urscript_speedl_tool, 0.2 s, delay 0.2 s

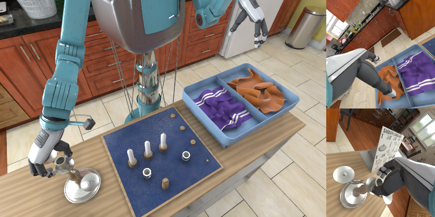R -296 509 222, -1 100 1, -60 0 -80, 39, tips 17 19 125, 24 72 125, 7 72 125. L 317 341 659, 0 100 0, -69 0 72, 96, tips 15 12 123, 21 -106 124, 4 -106 125. Base. Camera 713, 1 75 66, 100 -2 0

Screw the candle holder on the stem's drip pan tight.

speedl(in_tool([0.000, 0.005, -0.002, -0.03, 0.04, -0.96]), a=5) # right
rq_move(174) # right
set_thumb([0.000, -0.007, 0.000]) # right
set_index([-0.002, -0.043, 0.000]) # right
set_middle([0.000, -0.044, 0.000]) # right
speedl(in_tool([0.000, 0.000, 0.000, 0.00, 0.00, 0.00]), a=5) # left
rq_move(0) # left
set_thumb([0.000, 0.000, 0.000]) # left
set_index([0.000, 0.000, 0.000]) # left
set_middle([0.000, 0.000, 0.000]) # left
set_base([0.000, 0.000, 0.00])
